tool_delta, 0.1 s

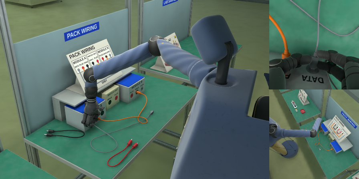R -268 1073 1527, -4 100 0, -47 -2 -88, 10, tips 0 -16 158, 15 15 159, -15 17 160. Base. Camera 1124, 0 47 88, 100 -1 0

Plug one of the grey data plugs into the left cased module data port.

R495500501500500500490t500515491i500490495m500487494 B500500500
